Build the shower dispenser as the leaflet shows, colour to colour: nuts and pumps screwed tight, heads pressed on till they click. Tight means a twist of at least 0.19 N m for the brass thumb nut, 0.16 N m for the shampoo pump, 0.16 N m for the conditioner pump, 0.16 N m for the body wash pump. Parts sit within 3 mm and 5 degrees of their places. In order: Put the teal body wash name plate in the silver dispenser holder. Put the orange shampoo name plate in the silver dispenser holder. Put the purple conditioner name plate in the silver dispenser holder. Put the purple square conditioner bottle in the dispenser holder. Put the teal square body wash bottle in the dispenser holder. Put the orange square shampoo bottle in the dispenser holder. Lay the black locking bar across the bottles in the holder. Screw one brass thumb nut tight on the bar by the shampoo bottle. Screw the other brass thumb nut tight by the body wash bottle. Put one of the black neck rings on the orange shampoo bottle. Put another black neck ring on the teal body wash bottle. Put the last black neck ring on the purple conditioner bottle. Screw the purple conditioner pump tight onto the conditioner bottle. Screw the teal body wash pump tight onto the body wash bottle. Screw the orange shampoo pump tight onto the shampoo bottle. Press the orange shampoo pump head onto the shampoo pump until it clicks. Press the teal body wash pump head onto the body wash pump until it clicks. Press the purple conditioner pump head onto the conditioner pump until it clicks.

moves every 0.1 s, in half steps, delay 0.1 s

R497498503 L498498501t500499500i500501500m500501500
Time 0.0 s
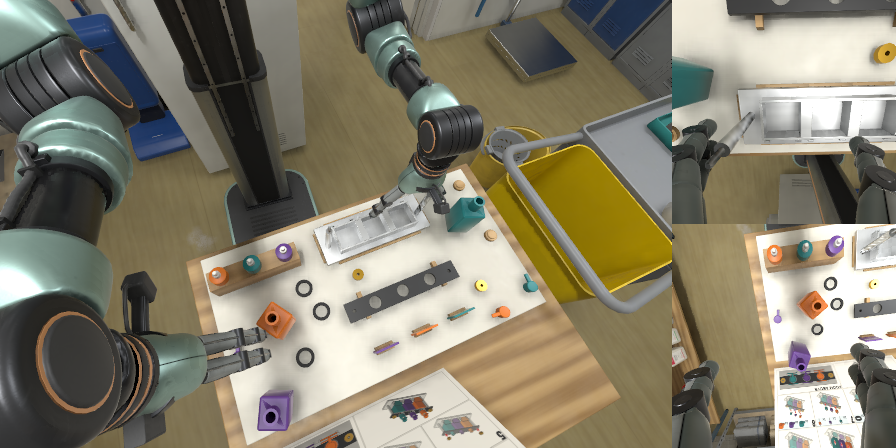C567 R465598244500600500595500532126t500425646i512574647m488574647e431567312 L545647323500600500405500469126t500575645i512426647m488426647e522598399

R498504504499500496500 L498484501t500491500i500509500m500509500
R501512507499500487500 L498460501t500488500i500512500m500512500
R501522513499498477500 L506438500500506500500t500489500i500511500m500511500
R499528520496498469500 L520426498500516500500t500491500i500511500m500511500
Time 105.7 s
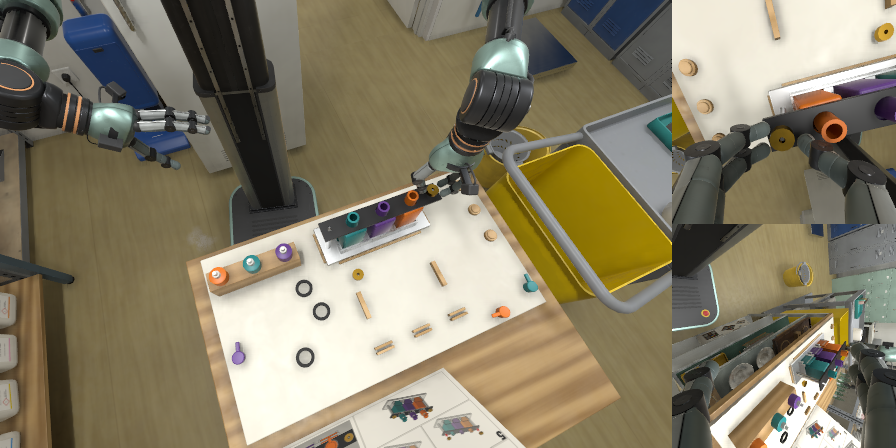C567 R433625340574565516565424510126t500425646i512574647m488574647e368584407 L557636327500600499402500480027t500522646i512478647m488479646e570562405

L497500500500464500500
hold
hold
L497498500499500498500t500497500i500502500m500501500
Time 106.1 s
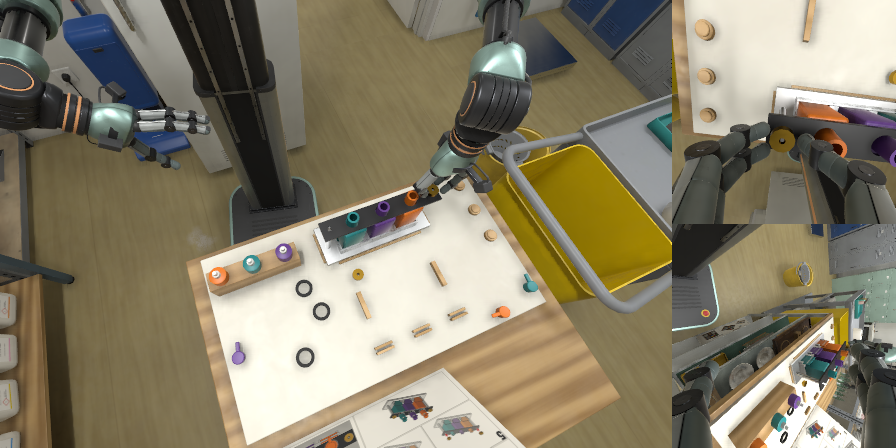C567 R433625340574565516565424510126t500425646i512574647m488574647e368584407 L557637327500600500411500454027t500522646i512478647m488479646e568564405

Lt500494500i500506500m500505500
hold
L500496500500506500500t500494500i500506500
L498498501500548500500t500498499i500502499m500501500
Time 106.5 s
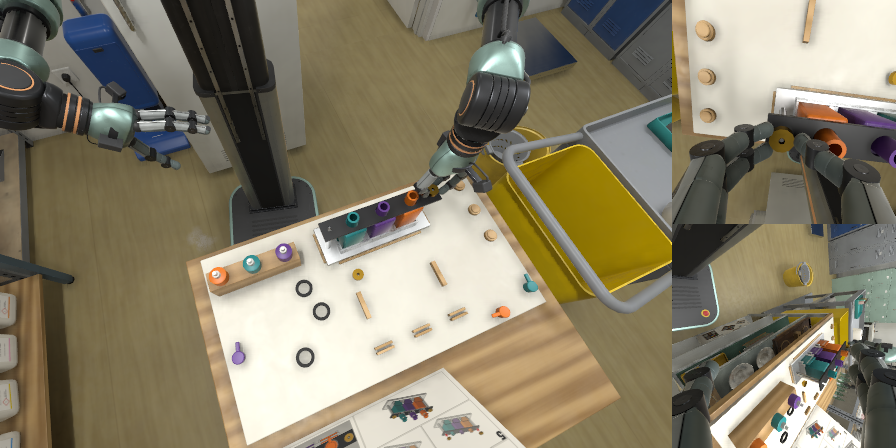C567 R433625340574565516565424510126t500425646i512574647m488574647e368584407 L557637327500600499411500455019t500518646i512482647m488482647e568564405

L498498501500592500500t500494497i500504498m500503498
L498498501500612500500t500490496i500507497m500506498
L500498503500614500500t500488495i500509497m500508497
L500498503500616500500
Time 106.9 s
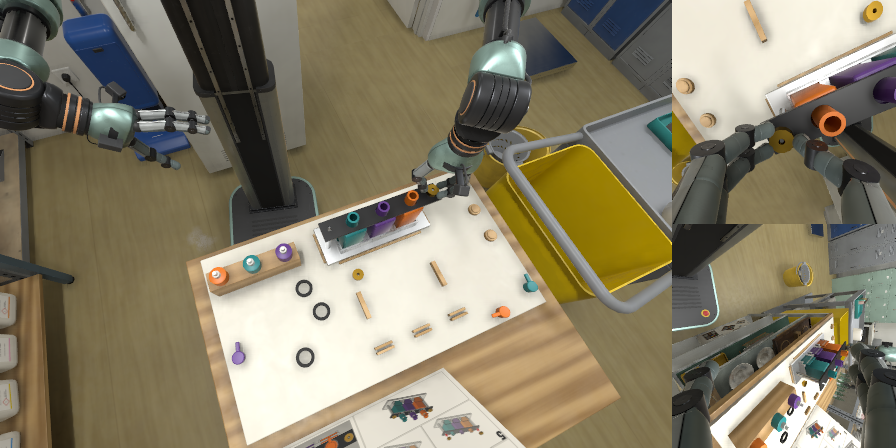C567 R433625340574565516565424510126t500425646i512574647m488574647e368584407 L557637327500600499402500518017t500517646i512483646m488483646e569564405

L500498503500620500500
L500498503500620500500
L501498502500618500500
L500498500500616500500
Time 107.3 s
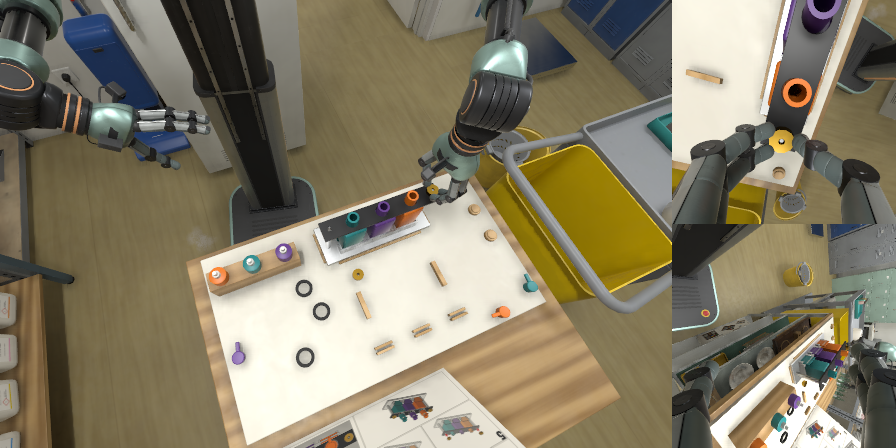C567 R433625340574565516565424510126t500425646i512574647m488574647e368584407 L557637328499600500460500592017t500517645i512483646m488483646e570563405

L500498500500620500500
L500498500500616500500
L500498500500612500500
L499498498500612500500
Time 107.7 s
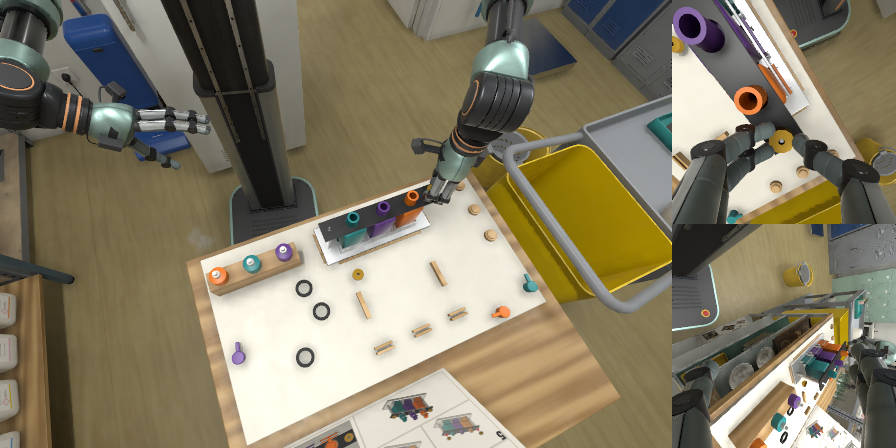C567 R433625340574565516565424510126t500425646i512574647m488574647e368584407 L558637328499600500543500590016t500517645i512483646m488483646e569563405

L499498498500612500500
L499498498500614500500
L499498498500614500500
L499498498500614500500
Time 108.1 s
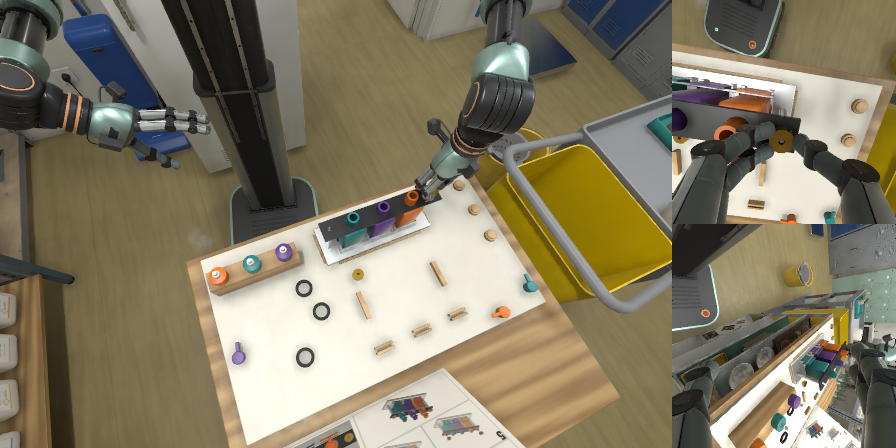C567 R433625340574565516565424510126t500425646i512574647m488574647e368584407 L558637327499600501592500539016t500517645i512483646m488483646e569564404

L497498500500614500500
L497498500500612500500
L497498500500616500500
L497498500500618500500
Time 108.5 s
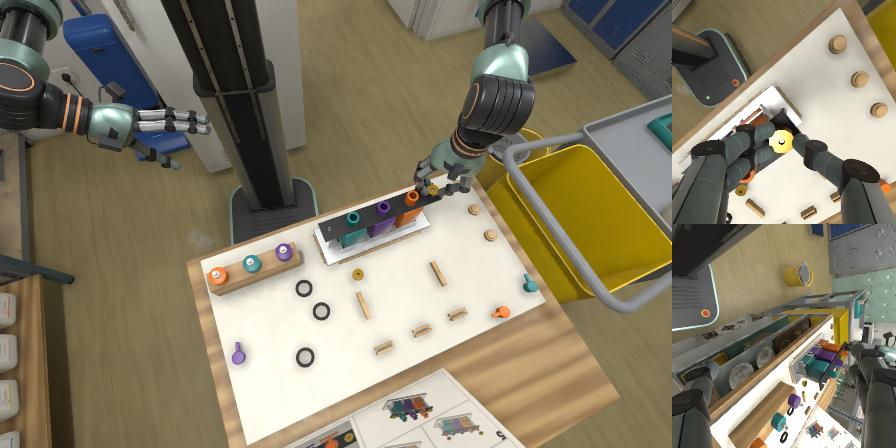C567 R433625340574565516565424510126t500425646i512574647m488574647e368584407 L558637327500600501590500456016t500517645i512483646m488483646e568565404

L496498501500616500500
L496498501500618500500
L496498501500618500500
L496498501498586501500
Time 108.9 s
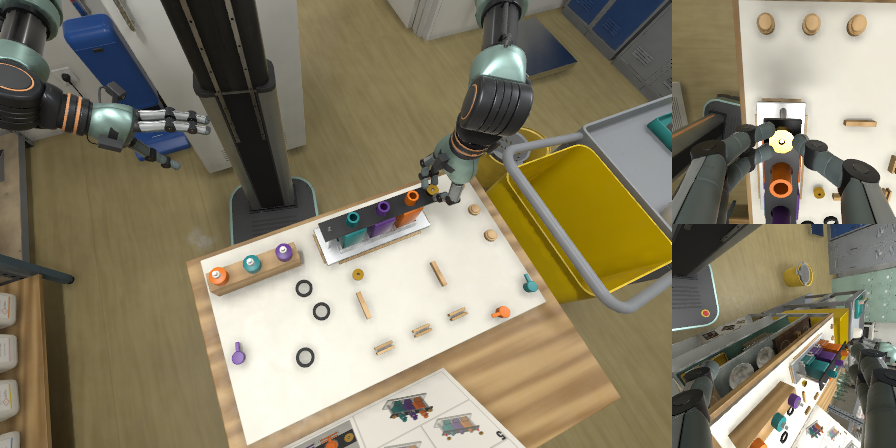C567 R433625340574565516565424510126t500425646i512574647m488574647e368584407 L558637327500600501514501401016t500517645i512483646m488483646e567566404

L497498503498538501500
L498498501499510498500
hold
L498498501500500500500
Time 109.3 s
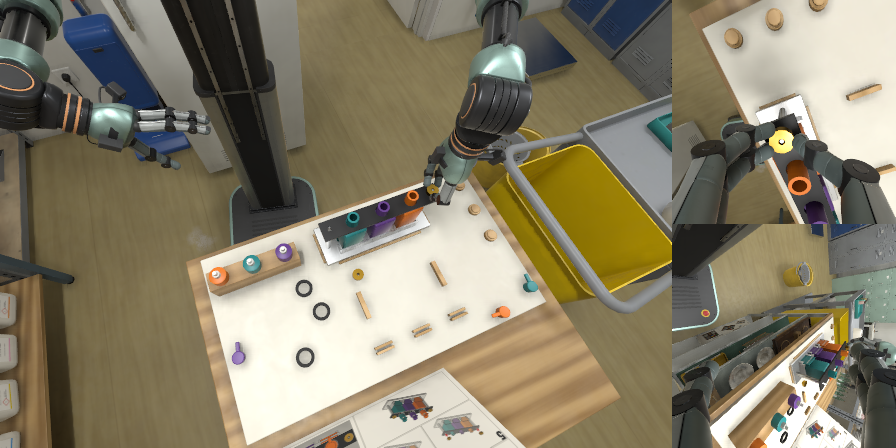C567 R433625340574565516565424510126t500425646i512574647m488574647e368584407 L558637327501600500497500400016t500517645i512483646m488483646e568566404

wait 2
Lt500495498i500504499m500503499
Lt500501500i500499500m500499500
Lt500502500i500498500m500498500
L498498501500498500500t500503500i500497500m500497500
L498496501500470500500t500503500i500497500m500497500
